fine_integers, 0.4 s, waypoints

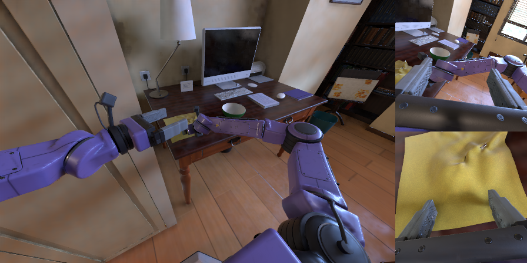R 661 -269 19, 71 -2 -70, -3 -100 0, 88. L 437 -111 288, 28 -96 -7, -95 -29 12, 94. Camera 125 -37 503, 68 -34 -65, -45 -89 0
66143,-26883,1943,28866,-416,12069,8849,43694,-11143,28763,15173,-9989,12976,9400

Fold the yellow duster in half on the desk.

61507,-29477,1538,28869,-527,11900,8898,43733,-11236,28750,15181,-9991,12970,9400
